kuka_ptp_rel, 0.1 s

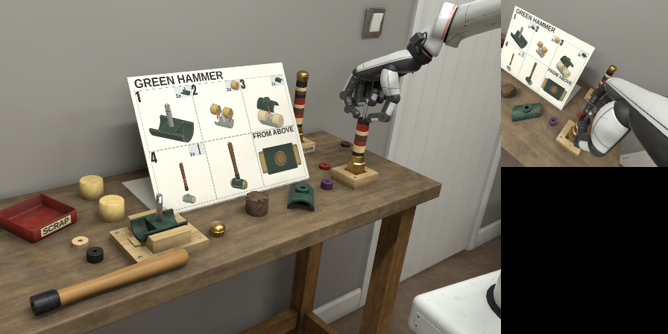R joints 14 1 109 23 61 -65, 586 20 161, -10 24 -96, 94 34 -2, 9, tips 25 43 155, 25 86 157, 9 62 95, -14 59 85, -30 58 77. Torso joints 430. Base. Camera -366 848 561, 80 -44 -41, -45 -89 7

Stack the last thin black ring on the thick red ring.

GRIP(10.8)
SET_thumb({thumb_x -0.4, thumb_y -1.0, thumb_z -0.1})
SET_index({index_x 0.0, index_y 1.6, index_z 0.0})
